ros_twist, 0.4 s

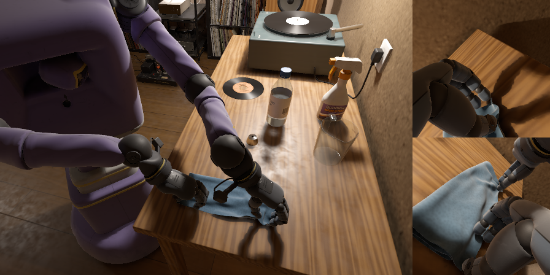R 552 194 21, 0 -1 -100, 71 71 0, 35, tips 17 15 106, 26 65 106, 7 65 106. L 688 335 23, 4 2 -100, -76 -65 -4, 20, tips 17 -23 105, 26 -58 106, 7 -58 106. Camera 883 89 566, -65 33 -69, 48 87 -4

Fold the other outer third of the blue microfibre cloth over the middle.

right_twist: {linear: {x: 0.000, y: 0.000, z: -0.008}, angular: {x: 0.00, y: 0.00, z: 0.00}}
right_gripper: {position: 0.035}
right_thumb: {thumb_x: 0.000, thumb_y: 0.000, thumb_z: 0.000}
right_index: {index_x: 0.000, index_y: 0.000, index_z: 0.000}
right_middle: {middle_x: 0.000, middle_y: 0.000, middle_z: 0.000}
left_twist: {linear: {x: 0.000, y: 0.001, z: -0.011}, angular: {x: 0.00, y: 0.01, z: 0.00}}
left_gripper: {position: 0.022}
left_thumb: {thumb_x: 0.000, thumb_y: 0.000, thumb_z: 0.000}
left_index: {index_x: 0.000, index_y: 0.000, index_z: 0.000}
left_middle: {middle_x: 0.000, middle_y: 0.000, middle_z: 0.000}
